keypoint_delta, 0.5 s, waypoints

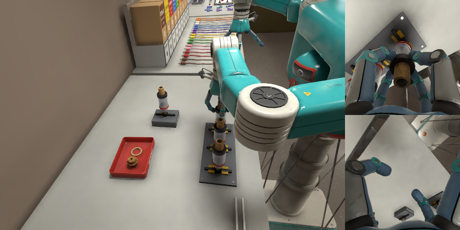R 251 374 895, 0 100 0, -20 0 -98, 48, tips 0 -31 111, 97 0 108, 0 31 111, -95 0 110. L 122 452 570, 0 100 0, 9 0 100, 32, tips 0 22 121, 23 0 122, 0 -23 122, -23 0 122. Base. Camera 564, -6 63 78, 99 10 0

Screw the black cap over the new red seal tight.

R500500500501500504499500496t500499500i500500500m500500500r498500498 L500500500530499463472500537t500478488i469500481m500532481r532500480 B500500500
